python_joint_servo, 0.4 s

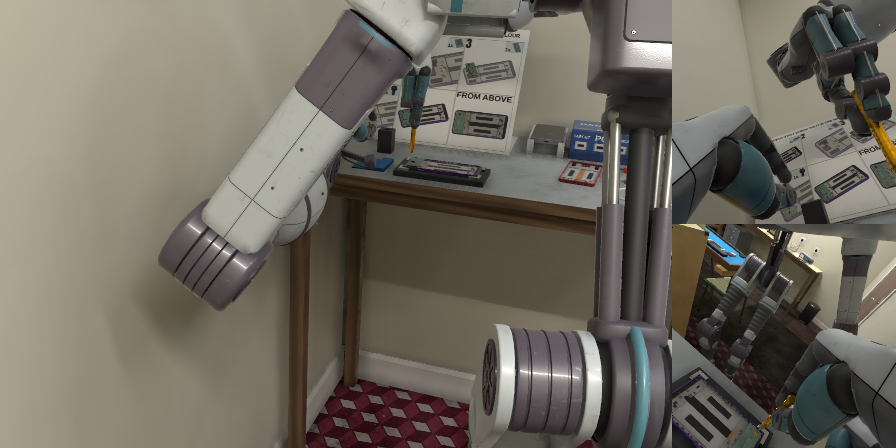R joints 108 -8 -96 60 -54 100 68, 587 260 938, -9 -1 -100, -100 -2 9, 0, tips 22 46 153, 25 69 155, 9 56 79. L joints 10 34 3 111 23 12 24, 672 355 903, 88 -31 -36, -41 -10 -91, 0, tips 22 -45 154, 25 -71 155, 9 -55 93. Torso joints 462. Base. Camera -817 214 1254, 92 13 -37, 15 -99 3
right.servo_j([1.894, -0.144, -1.675, 1.047, -0.949, 1.739, 1.192])
right.gripper.move(0.000)
right.move_thumb(0.022, 0.046, 0.153)
right.move_index(0.025, 0.069, 0.155)
right.move_middle(0.009, 0.056, 0.079)
left.servo_j([0.167, 0.597, 0.056, 1.935, 0.405, 0.202, 0.421])
left.gripper.move(0.000)
left.move_thumb(0.022, -0.045, 0.154)
left.move_index(0.025, -0.071, 0.155)
left.move_middle(0.009, -0.055, 0.093)
torso.move(0.462)
base.move(0.000, 0.000, 0.000)

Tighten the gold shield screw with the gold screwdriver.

right.servo_j([1.883, -0.090, -1.659, 1.101, -0.928, 1.635, 1.326])
right.move_thumb(0.026, 0.064, 0.147)
right.move_index(0.027, 0.052, 0.149)
left.servo_j([0.167, 0.597, 0.056, 1.934, 0.405, 0.202, 0.421])
left.gripper.move(0.001)
left.move_index(0.024, -0.071, 0.156)
